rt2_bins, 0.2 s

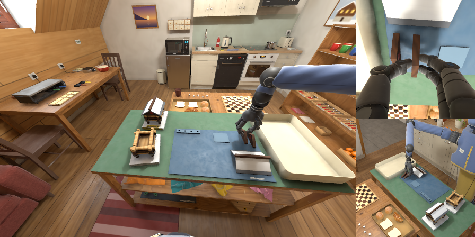R 684 -424 907, 0 0 -100, 6 100 0, 13, tips 0 -19 176, 15 16 178, -15 16 178. Base. Camera 141 -33 1478, 76 5 -65, 4 -100 -3

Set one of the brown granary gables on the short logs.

0 125 141 137 128 128 136 255 128 128 128 128 128 128 128 128 128 128 128 128
